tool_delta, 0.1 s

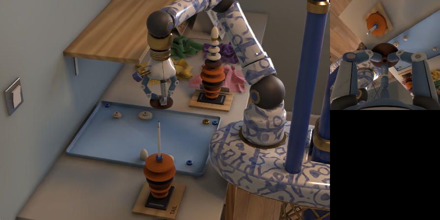R -18 836 1375, 0 100 0, -20 0 98, 16, tips 0 -16 132, 14 7 132, -14 8 131. Base. Camera 1184, 0 54 84, 100 1 0

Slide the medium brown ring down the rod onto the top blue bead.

R515462494501500500486t500506497i491495494m509495495 B500500500
